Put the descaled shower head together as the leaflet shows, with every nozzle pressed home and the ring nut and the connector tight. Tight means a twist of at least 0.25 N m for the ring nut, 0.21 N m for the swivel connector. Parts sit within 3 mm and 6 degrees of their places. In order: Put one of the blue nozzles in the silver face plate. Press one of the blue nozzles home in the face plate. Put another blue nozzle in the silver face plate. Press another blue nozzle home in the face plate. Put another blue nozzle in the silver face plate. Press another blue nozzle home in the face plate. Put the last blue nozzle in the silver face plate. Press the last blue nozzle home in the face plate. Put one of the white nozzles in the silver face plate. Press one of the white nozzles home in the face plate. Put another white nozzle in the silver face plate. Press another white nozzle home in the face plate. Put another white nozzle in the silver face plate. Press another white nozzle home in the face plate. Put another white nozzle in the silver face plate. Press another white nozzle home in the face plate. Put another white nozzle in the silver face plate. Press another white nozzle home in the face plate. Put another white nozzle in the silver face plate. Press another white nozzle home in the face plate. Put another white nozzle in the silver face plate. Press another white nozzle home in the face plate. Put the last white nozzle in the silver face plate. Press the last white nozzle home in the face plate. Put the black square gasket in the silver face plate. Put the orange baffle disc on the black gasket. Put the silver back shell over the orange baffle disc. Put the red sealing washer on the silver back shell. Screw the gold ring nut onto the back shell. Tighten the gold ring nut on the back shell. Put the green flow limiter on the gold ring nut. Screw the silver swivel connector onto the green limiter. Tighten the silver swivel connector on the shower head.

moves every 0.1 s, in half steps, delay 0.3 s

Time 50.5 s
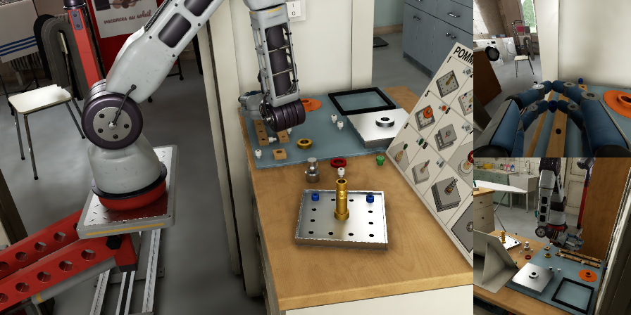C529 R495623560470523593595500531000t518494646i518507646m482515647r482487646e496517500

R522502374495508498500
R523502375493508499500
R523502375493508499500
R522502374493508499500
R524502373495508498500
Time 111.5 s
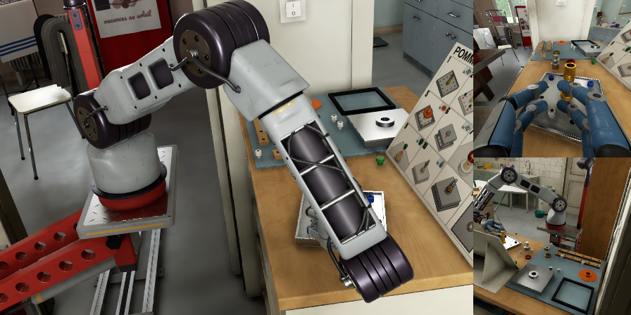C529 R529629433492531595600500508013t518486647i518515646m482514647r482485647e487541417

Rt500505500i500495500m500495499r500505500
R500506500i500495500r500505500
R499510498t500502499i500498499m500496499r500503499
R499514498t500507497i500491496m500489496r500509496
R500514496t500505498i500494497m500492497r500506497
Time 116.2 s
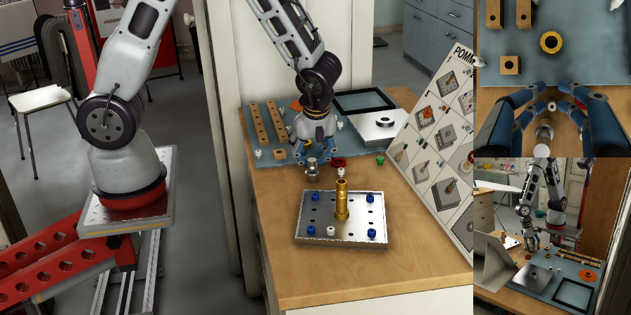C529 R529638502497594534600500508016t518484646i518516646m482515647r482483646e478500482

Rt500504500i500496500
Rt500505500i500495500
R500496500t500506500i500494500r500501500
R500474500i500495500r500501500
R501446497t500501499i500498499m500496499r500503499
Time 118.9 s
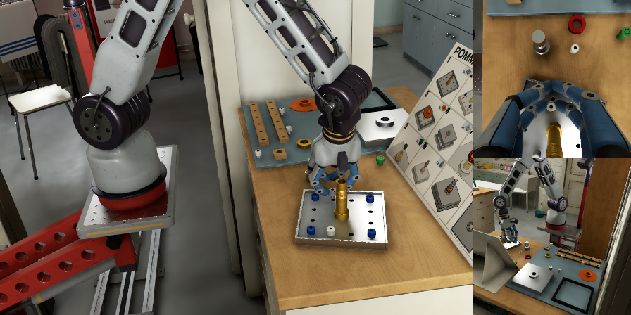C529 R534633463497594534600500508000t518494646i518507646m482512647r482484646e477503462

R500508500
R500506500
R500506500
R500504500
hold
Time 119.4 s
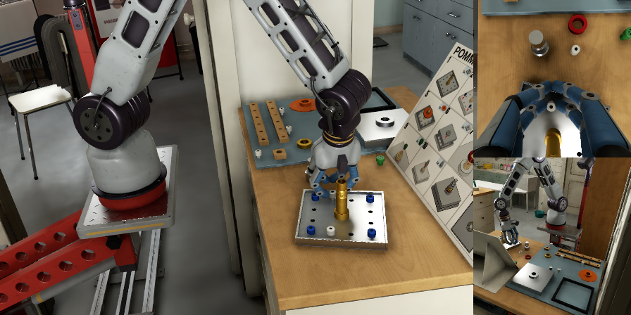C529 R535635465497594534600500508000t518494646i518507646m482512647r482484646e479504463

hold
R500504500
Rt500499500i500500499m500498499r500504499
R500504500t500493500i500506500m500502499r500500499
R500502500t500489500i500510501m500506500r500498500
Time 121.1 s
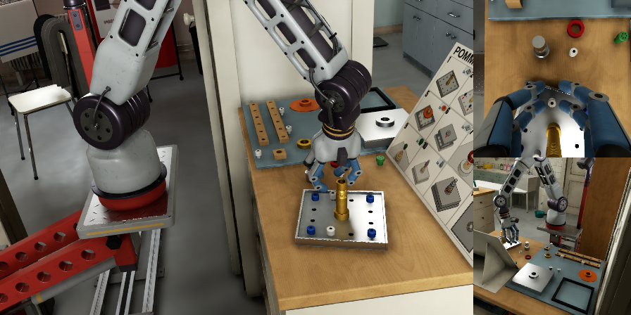C529 R534631464497594534600500508020t518482646i518518646m482519646r482481646e476502463

R500502500t500504500i500495500m500496500r500504500
Ri500495500m500496500r500504500
Rt500504500i500495500m500496500r500505500
R500502500t500504500i500495500m500496500r500505500
R500506500i500495500m500496500r500505500
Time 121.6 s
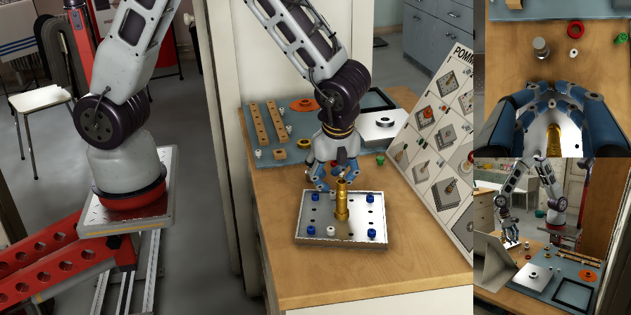C529 R534631465497594534600500508008t518488646i518512647m482514646r482486646e476502464

R500510500t500504500m500496500r500505500
R500512500t500504500m500496500r500504500
R499514503t500501499i500496498m500498499r500503499
R499518503501500502500t500502499i500493497m500495498r500505498
R499522503
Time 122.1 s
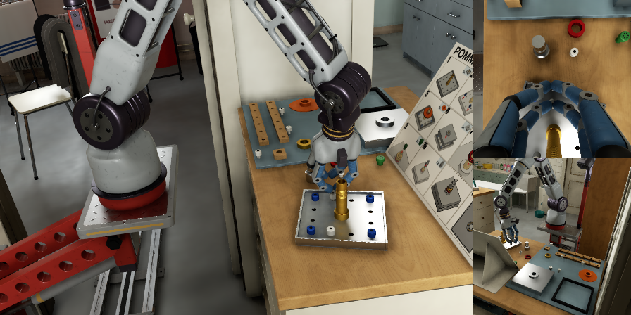C529 R534632464497594534600500508000t518492646i518506647m482508646r482493647e477502463

Rt500503499
hold
Rr500502500
hold
R501510502
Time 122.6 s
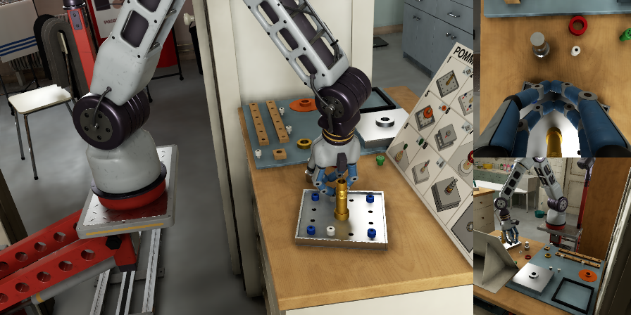C529 R534634465497594534600500508000t518492647i518505647m482510647r482496645e479503463

R501500502t500498499i500501499m500499498r500496501
R502488504t500489500i500512500m500508499r500487502
R503466510t500484500i500519500m500515500r500480502
R504450521t500486500i500518500r500483501
R509454556500492500500i500511500m500509500
R516468591500486500500m500504500
R522484615500480500500
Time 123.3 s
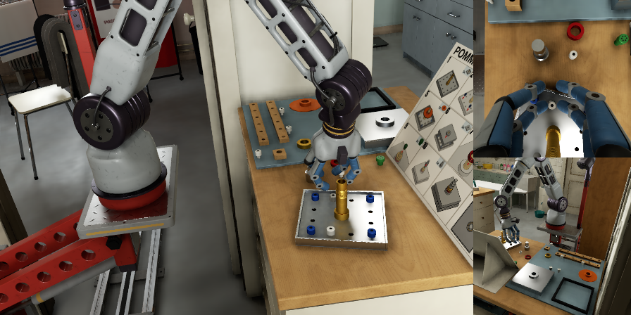C529 R535630466497594534600500508022t518480647i518518647m482519647r482482646e477502464

R522496621502476499500
R522504624502472499500
R520506625502470499500
R522506624500470500500
R522506624501470502500
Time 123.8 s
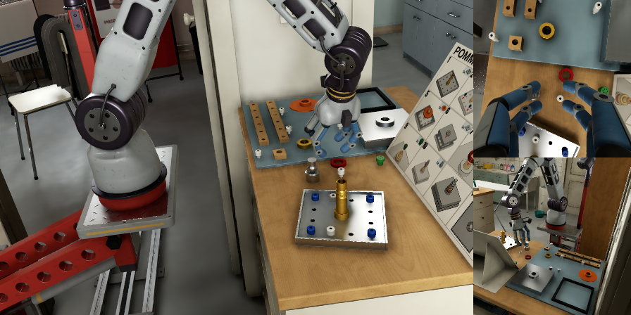C529 R539624493491594533597500525034t518475646i518525646m482525647r482475646e476499477

R522506624503470501500
R522508624502472499500
R523506623502474499500
R523506621502478499500
R521508609502484499500
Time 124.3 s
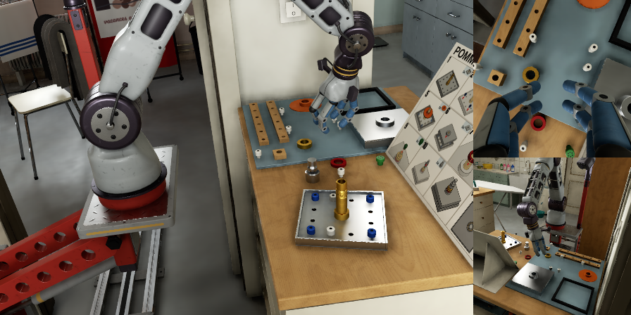C529 R544626526482594529586501551034t518475646i518525646m482525647r482475646e484505493

R517508593502492499500
R513512568502496499500
R509514547
R506510524
hold
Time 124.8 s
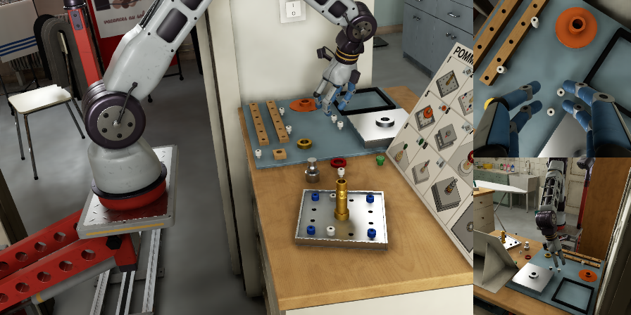C529 R549627555478594526577500563034t518475646i518525646m482525647r482475646e490514509

hold
hold
hold
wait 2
R498518501t500503500i500497500m500496500r500503500
R496534500t500504500i500495500m500495500r500505500
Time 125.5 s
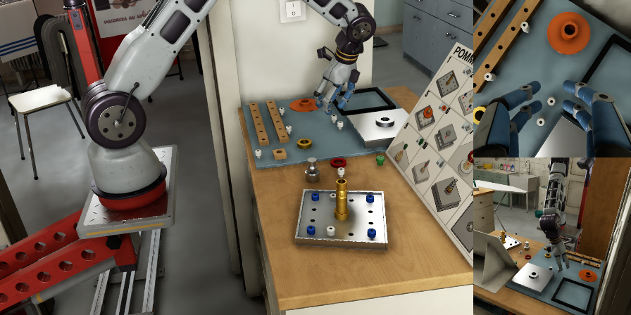C529 R550629560478594527577500564034t518475646i518525646m482525647r482475646e492517513

R496534500t500504500m500495500
R498520501t500504500i500495500m500495500r500505500
R500510500t500504500i500495500m500495500r500505500
Rt500504500i500495500m500495500r500505500
R500500500t500504500i500495500m500495500r500505500
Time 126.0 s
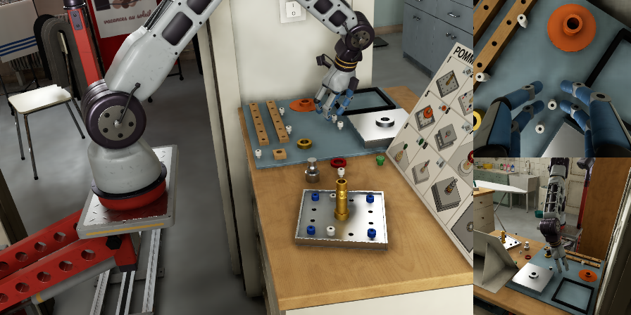C529 R549635560478594527577500564026t518479646i518521646m482520647r482479646e493518513

Rt500504500i500495500m500495500r500505500
Rt500504500i500495500m500495500r500505500
Rt500504501i500495500m500499500r500499500
Rt500504500i500495500m500500499r500499499
Rt500505500i500495500r500500499
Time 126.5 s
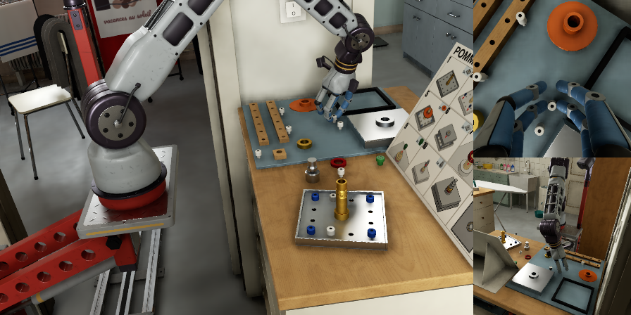C529 R549636560478594527577500564012t518485646i518513647m482514647r482485647e494519514

Rt500505500i500495500
R501498497t500505500i500496500r500501500
R496480484t500500499i500498499m500498499
R490462464t500503498i500494497m500493498r500507498
R481458429t500502498i500495497m500494498r500505498
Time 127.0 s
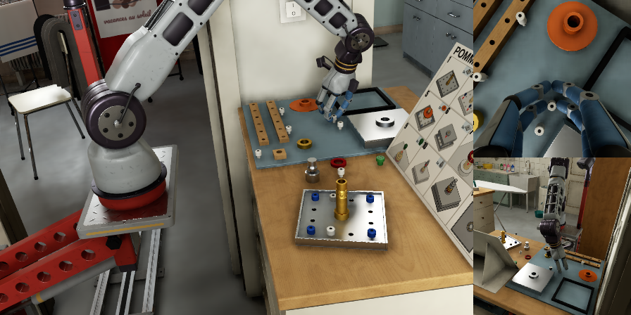C529 R549636560478594527577500564000t518492647i518507647m482515647r482484647e494519514

R473468397498498501500r500505498
R467476380
R465484376499496503500
R466484374501496502500
R466484374500496500500
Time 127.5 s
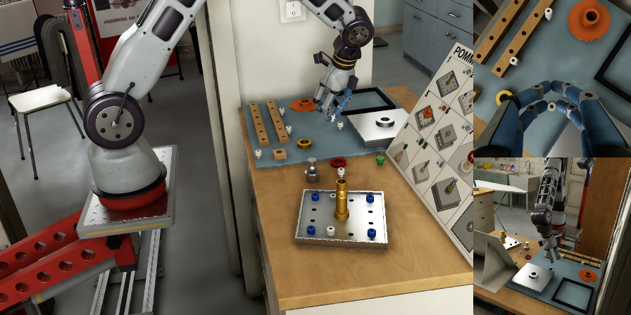C529 R545627542478594526577500564000t518492646i518505646m482513646r482485646e488511505

R466484374498496501500
R467486375498494501500
R467486375
R466484374498496501500
R466484374498496501500
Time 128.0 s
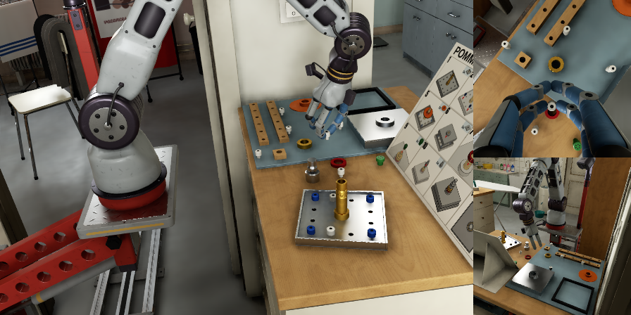C529 R536623508477594526575500566000t518492646i518505646m482513646r482485646e480502488

R466486374498496501500
R466492374498496501500
R469504379
R473530401498498501500
R481556429
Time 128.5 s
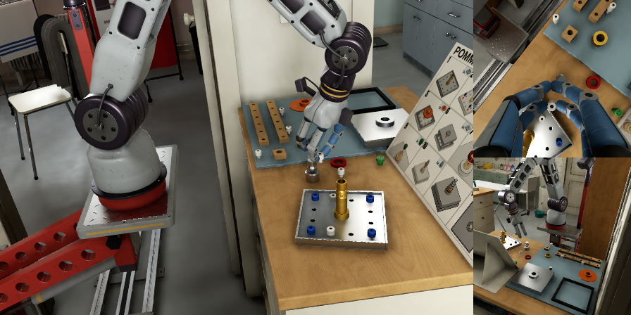C529 R527619474477594526572499569000t518492646i518505646m482513646r482485646e473498474

R491562462498498501500
R497552486
R499530498
hold
hold
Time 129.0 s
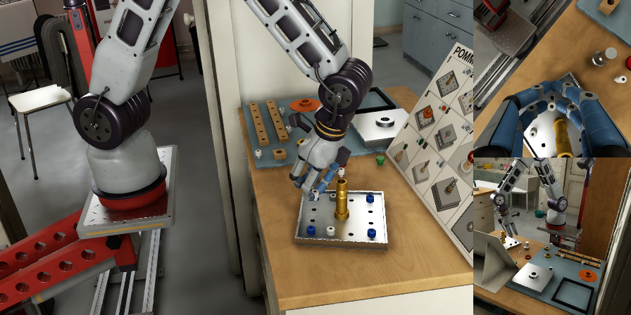C529 R521630455476594525571500570000t518492646i518505646m482513646r482485646e475501462

hold
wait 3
R498504505
R496508509
R497512508
R497510504
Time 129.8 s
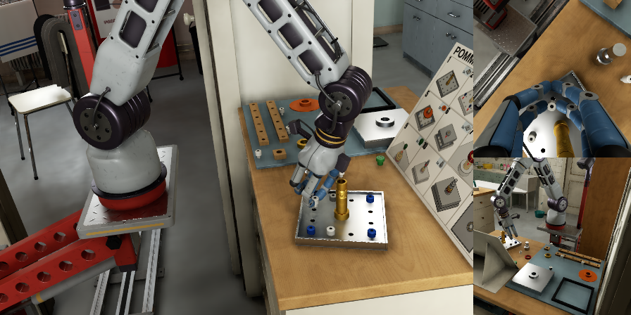C529 R521632455476594524571500570000t518492646i518505646m482513646r482485646e477503461

R498510501
R500508500
R502508499
R500504500
R500504500
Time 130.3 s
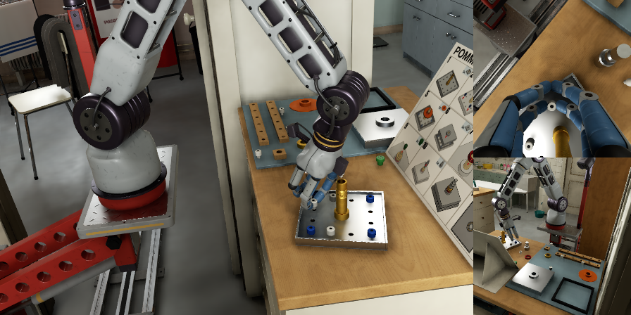C529 R521635456476594524571500570000t518492646i518505646m482513646r482485646e479504462

hold
Ri500497499
hold
hold
Rt500499500i500501499m500498499r500502499
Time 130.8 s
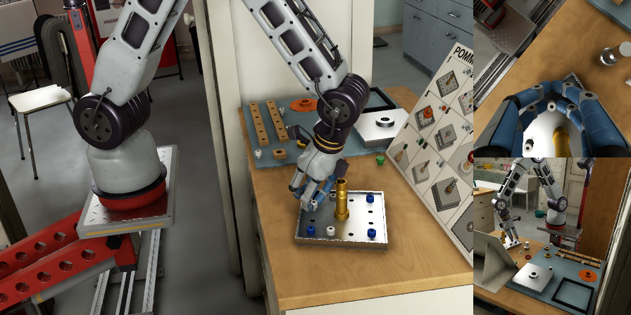C529 R521636456476594524571500570000t518492646i518505646m482513646r482485646e479504461

R500504500t500493500i500508500m500502500r500499500
Rt500490501i500512501m500505501r500497501
R500500500t500491501i500511501m500505501r500497501
R500492500
R500484500m500502500
R500476500
R500472500
R500482500
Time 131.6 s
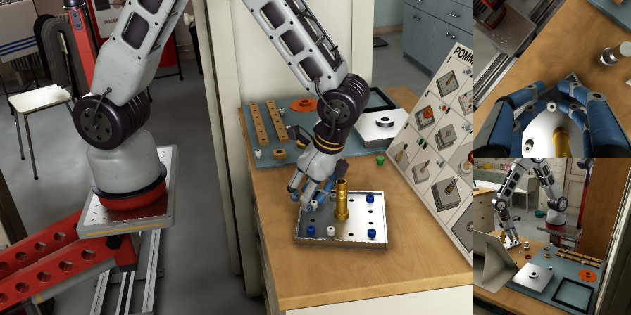C529 R521636456476594524571500570020t518482647i518517647m482518647r482482647e479504461

R500494500
hold
hold
Rt500504500i500496500m500496500r500504500
R498500501t500506500i500495500m500495500r500506500
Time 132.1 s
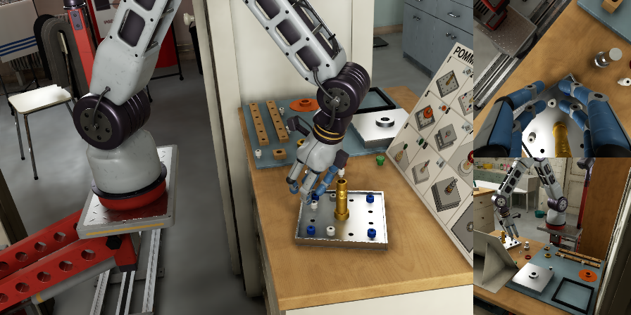C529 R521631456476594524571500570021t518481647i518518647m482519647r482482647e476502462

Rt500506500i500495500m500495500
Rt500506500i500495500m500494500r500506500
Rt500506500i500495500m500494500r500506500
R500502500t500506500i500495500m500494500r500506500
Rt500506500i500495500m500494500r500506500
R500502500i500495500m500495500
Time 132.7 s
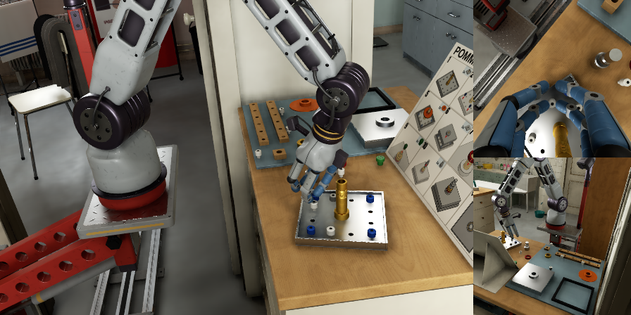C529 R521631456476594524571500570007t518489647i518512647m482512647r482489647e476502462

R500506500t500503498i500496498m500496498r500505498
R500510500t500507497i500490496m500490496r500510496
R498512501t500504498i500494497m500494497r500507497
R498516501t500505498i500494497m500493497r500507497
R496520502
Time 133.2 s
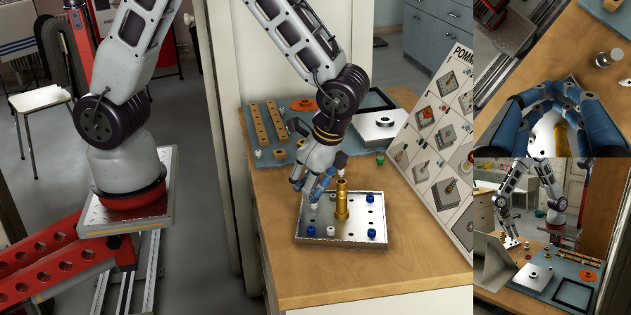C529 R521632456476594524571500570000t518495647i518508647m482507647r482494647e477502462

R496520502i500494498m500494498r500506498
R499514503t500504498m500494498r500506498
R499514503
Rm500495498r500505498
Rt500503498
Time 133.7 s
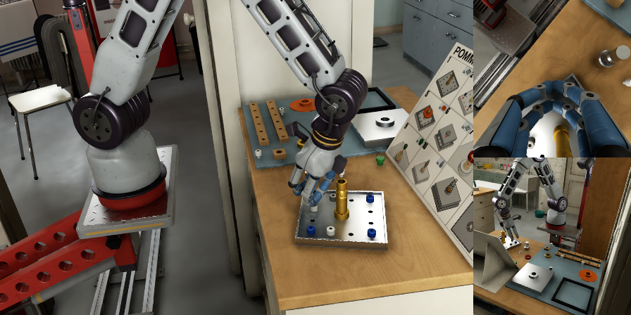C529 R520634456476594524571500570000t518495647i518508647m482506646r482495646e478503462

R498512501i500495497m500496498
R498502501t500497500i500501499m500502500r500499500
R500492504t500487500i500511500m500513501r500487501
R509480518503494501500t500480500i500518501m500519501r500480501
R522470534501486502500m500517501r500482501
R538470559501468502500i500510500m500510500
R553472581500448500500r500496500
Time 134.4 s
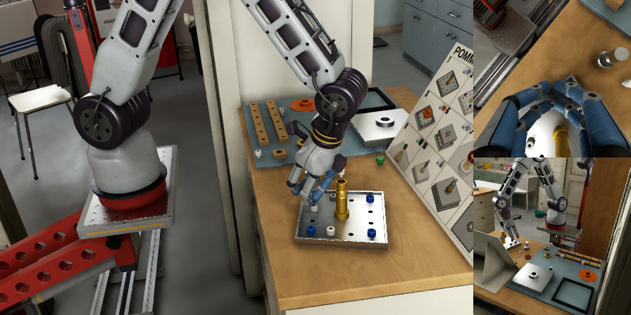C529 R520633457476594524571500570010t518487647i518513646m482513646r482488646e477503462

R560476590500434500500
R558482589500432500500
R553500581502442499500m500499500
R544518567502458499500t500501500i500499500r500501500
R527532540501476502500
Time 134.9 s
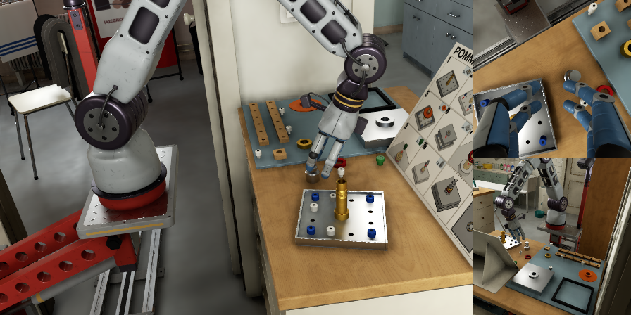C529 R532625475468594512536501593036t518474646i518526647m482526647r482474647e481503474

R511534517
R504522503502498499500
hold
hold
hold
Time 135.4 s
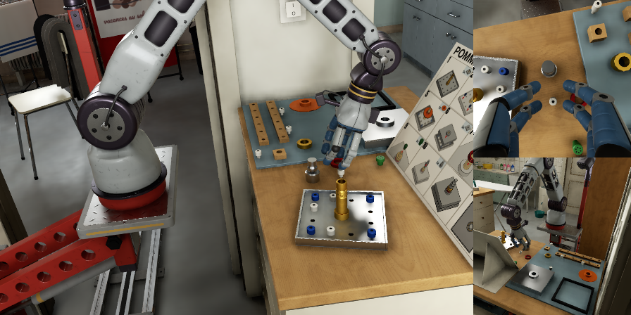C529 R540631487465594503509500600034t518475646i518525647m482525647r482475647e491510484

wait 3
R498518501t500503500i500496500m500497500r500504500
R496532502t500504500i500495500m500495500r500506500
R499532503t500504500i500495500m500495500r500506500
R500520500499502498500t500504500i500495500m500495500r500506500
R500510500t500504500i500495500m500495500r500506500
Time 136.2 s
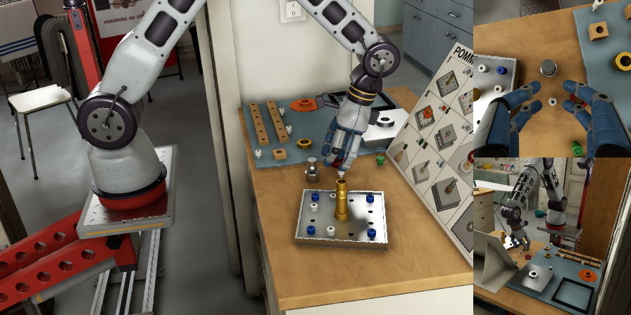C529 R540633487466594504509500600032t518476646i518524647m482525647r482476647e491511484

Rt500504500i500495500m500495500r500506500
Rt500504500i500495500m500495500r500506500
R500500500t500504500i500495500m500495500r500506499
Rt500504500i500495500m500499500r500501499
Rt500504500i500495500r500501499
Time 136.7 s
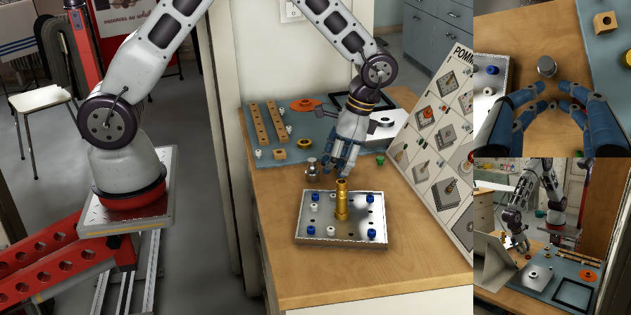C529 R540638488466594503510500600018t518483646i518516647m482517647r482485647e493512484

Rt500504500i500495500m500500499
Rt500504501i500495500r500501500
Rt500504501i500495500
R499496498t500505500
R500478491t500502498i500497498m500497499r500504498
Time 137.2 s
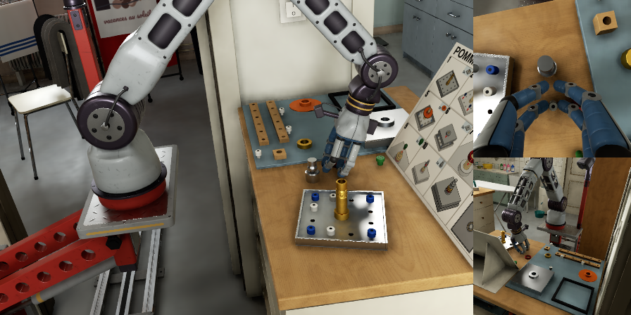C529 R540638488466594503510500600004t518489646i518509647m482516647r482486647e493512484

R501456477500498500500t500505497i500492496m500491497r500509496
R503442449500494500500t500502498i500495497m500494498r500506498
R502436422498492501500
R498434404498490501500
R486438399501488502500t500503499
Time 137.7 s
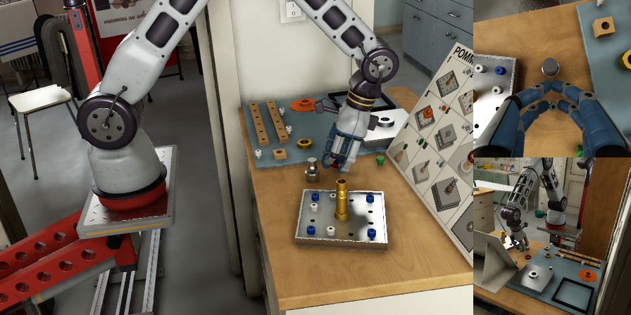C529 R540633485466594503509500600000t518493646i518505646m482516646r482488646e491510483

R468438404501486502500
R451438410498484501500
R432446421498484501500
R420468429498484501500
R432522447500486500500
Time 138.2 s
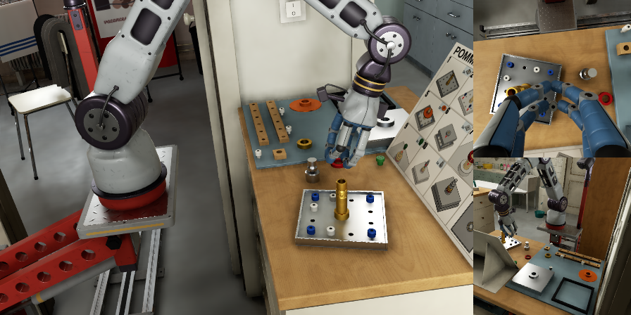C529 R537616461466594500499499600000t518492646i518505646m482516646r482487647e481503473

R454574468500488500500
R478596484499490503500
R493586495
R500570500
R500546500
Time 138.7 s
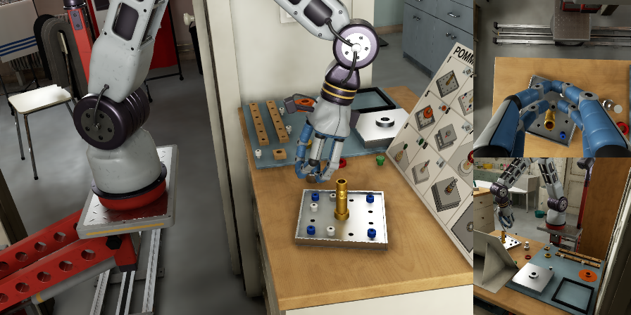C529 R520616444467594496486500599000t518492646i518505646m482516646r482487647e471497468

R500524500t500502499
hold
Ri500497499
hold
hold
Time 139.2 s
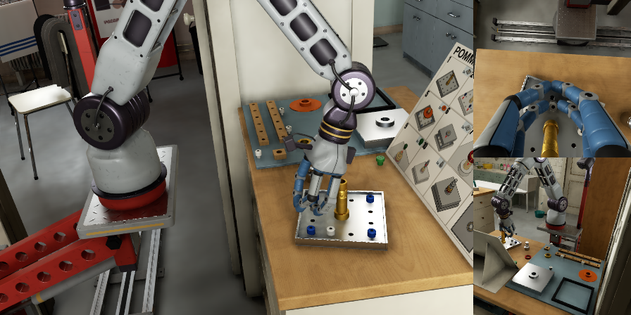C529 R519632444466594494484500599000t518492646i518505646m482516646r482487647e480503465

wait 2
R492506497i500496498
R487510496
R489512497t500503499
R497510499
R500510500t500502499
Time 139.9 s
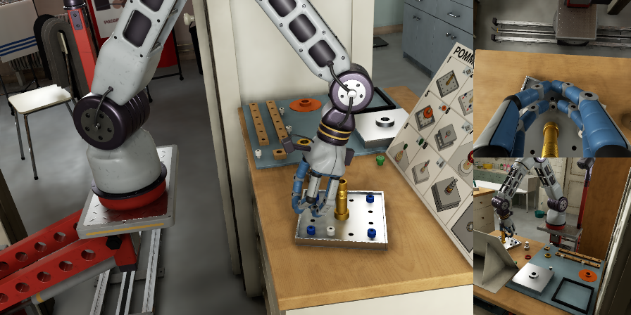C529 R518633443466594494484500599000t518492646i518505646m482516646r482487647e479503465

R500508500
R500508500
R500506500
hold
hold
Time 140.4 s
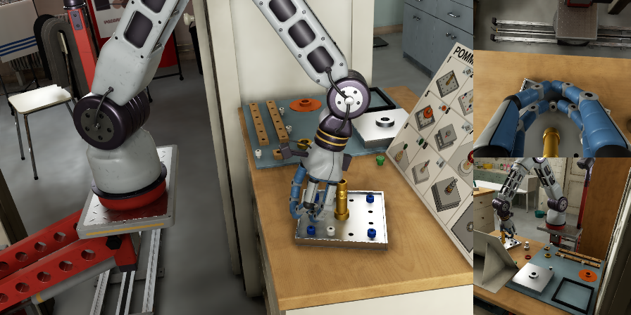C529 R517635443466594494484500599000t518492646i518505646m482515646r482487647e480504464

R500504500500498500500i500497499
Rt500499499i500501499m500497499r500503498
Rt500493500i500508500m500501500r500498499
Rt500490501i500512501m500503501r500494501
R500494500i500511501r500494501
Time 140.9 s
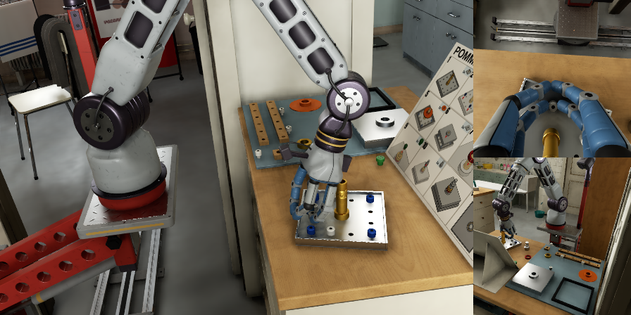C529 R517636443466594494483500599000t518492646i518505646m482515646r482487646e481504464

R500484500i500507501
R500476500m500501500r500498500
R501474502
R501480502
hold
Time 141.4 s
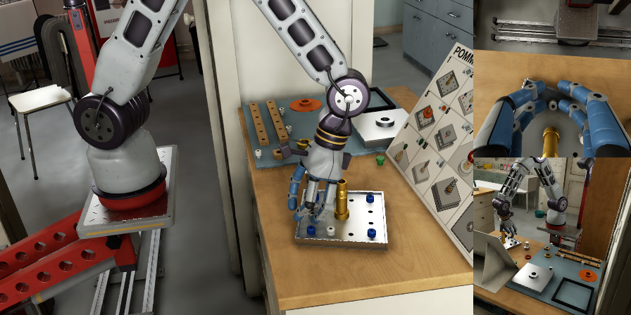C529 R517634443466594494483500599019t518482647i518517647m482518647r482481647e480504465

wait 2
Rt500504500i500496500m500496500r500504500
R498500501t500506500i500495500m500494500r500505500
Rt500506500i500494500r500505500
R500502500t500506500i500494500m500494500r500505500
Rt500506500i500494500m500494500r500505500
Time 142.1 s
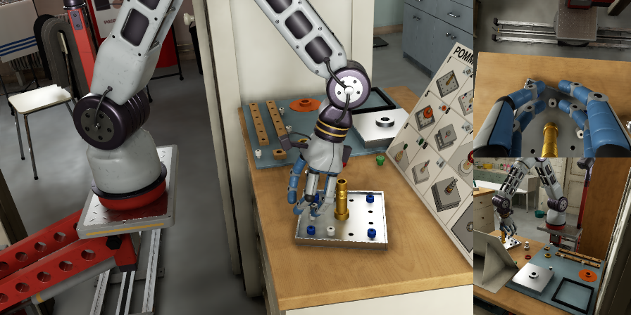C529 R517631443466594494483500599019t518483647i518517647m482518647r482482647e478502465

Rt500506500i500494500m500494500r500505500
Rt500505500i500494500m500494500r500506500
R501502502m500495500r500506500
R501506502t500503499i500496499m500497499r500503499
R500510500t500505498i500493497m500495498r500505498
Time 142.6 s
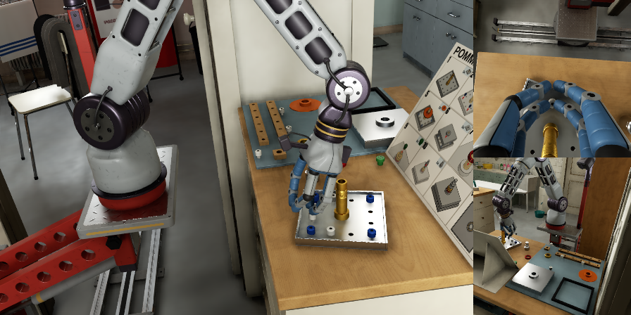C529 R517631443466594494483500599000t518493647i518509647m482509647r482489647e478502465

R497514499t500504498i500494498r500504498
R496516497t500504498i500493497m500495498r500505498
R495518498t500504498
R496520500t500505498i500493497m500494498
Ri500492497m500494498r500506498
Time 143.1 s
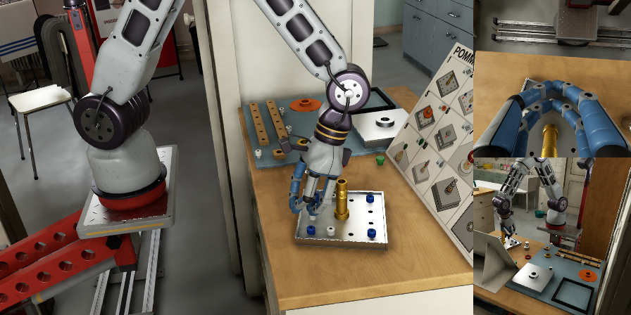C529 R517633443466594494483500599000t518495647i518507648m482506647r482493647e479503465

R497514499r500506498
Ri500493497
Rt500504498r500505498
Ri500494497m500495498
R497504499t500498498i500500498m500501499r500499499
R497490499t500487500i500512500m500512501r500489501
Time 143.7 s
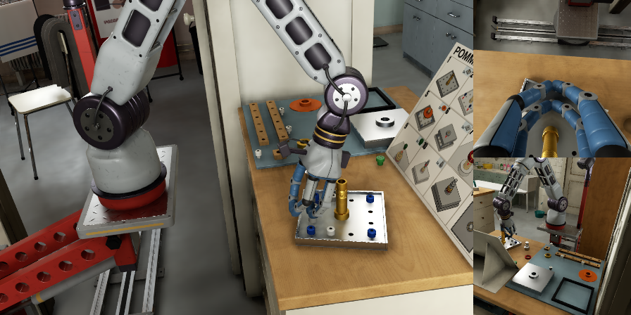C529 R517634443467594494483500599000t518494647i518506647m482505646r482493646e479503465

R498466501t500481500i500519500m500519501r500483501
R504444512t500484500m500518501r500484501
R513436543500502500500m500511500
R525442575r500496500
R534466600500502500500
R538492613500504500500
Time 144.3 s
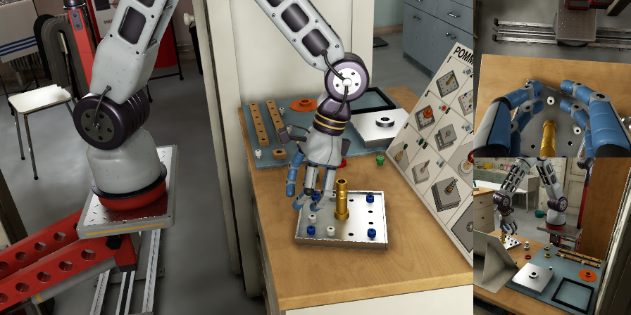C529 R517626445466594494483500599032t518476647i518523647m482523647r482477647e475500466

R541508618t500501500
R542512620503504501500
R540512621503504501500i500499500
R540512621502504499500
R542514620502504499500
